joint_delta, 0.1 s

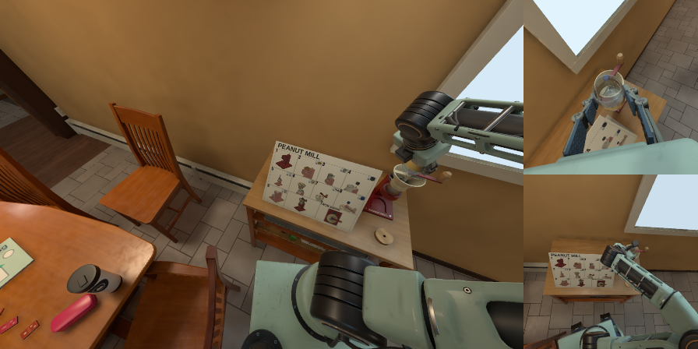R joints 107 42 103 132 -90 69 101, 397 -304 363, 31 -59 -75, -89 -46 0, 55. Torso joints 415. Base. Head 5 52. Camera -6 142 764, 61 5 -79, 9 -100 0

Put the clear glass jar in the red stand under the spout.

R600557547558463464422494
